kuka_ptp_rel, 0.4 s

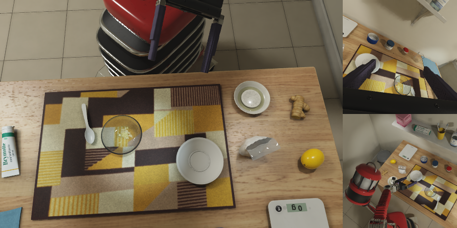R joints -78 -10 140 -90 43 -89, 296 410 315, 78 41 -47, 61 -68 42, 128. Camera 555 612 873, -25 -22 -94, -67 75 0

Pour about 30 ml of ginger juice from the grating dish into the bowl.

PTP_REL {A1 3.99, A2 0.58, A3 0.89, A4 3.32, A5 -15.86, A6 -13.18}
